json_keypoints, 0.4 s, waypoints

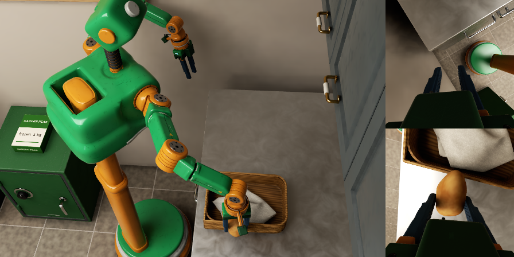R 73 -548 114, 1 -1 -100, 81 -58 1, 50. L 386 62 131, 8 -24 -97, -94 -33 1, 30. Camera -345 -962 1394, 35 50 -79, 78 -63 -6
{"right": {"points": [72.1, -547.2, 234.3, 44.4, -527.7, 114.0, 101.0, -568.5, 114.6]}, "left": {"points": [377.4, 90.4, 247.1, 363.0, 53.8, 131.0, 409.8, 70.4, 130.6]}}

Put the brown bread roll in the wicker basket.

{"right": {"points": [158.0, -514.6, 233.1, 131.3, -495.1, 112.6, 187.9, -535.0, 113.5]}, "left": {"points": [377.3, 91.2, 246.8, 363.5, 53.5, 131.0, 410.4, 69.9, 130.7]}}
